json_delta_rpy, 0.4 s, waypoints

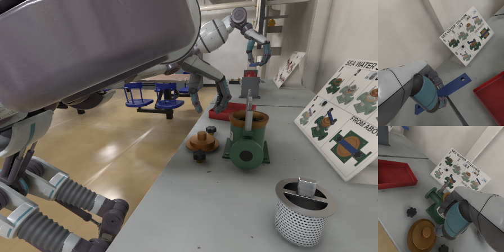R 589 43 144, 0 1 -100, 99 12 0, 36, tips 21 31 153, 30 87 154, 6 87 154. L 860 516 242, 0 0 -100, -88 47 0, 22, tips 21 -36 153, 29 -79 154, 5 -79 154. Camera 574 -556 323, -8 92 -38, 100 7 -4

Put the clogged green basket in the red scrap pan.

{"right": {"position": {"x": 79.4, "y": -14.5, "z": 28.0}, "rotation": {"roll": -0.3, "pitch": 0.5, "yaw": -11.0}, "grip": 0.24, "thumb": {"thumb_x": 0.4, "thumb_y": 5.0, "thumb_z": 0.2}, "index": {"index_x": 0.0, "index_y": -4.4, "index_z": 0.4}, "middle": {"middle_x": 0.0, "middle_y": -4.1, "middle_z": -0.6}}, "left": {"position": {"x": 0.0, "y": -0.6, "z": 2.7}, "rotation": {"roll": 0.0, "pitch": -0.1, "yaw": 0.0}, "grip": 0.06, "thumb": {"thumb_x": 1.5, "thumb_y": -18.8, "thumb_z": -5.8}, "index": {"index_x": -0.1, "index_y": 12.5, "index_z": -3.8}, "middle": {"middle_x": 1.2, "middle_y": 7.4, "middle_z": -2.9}}}
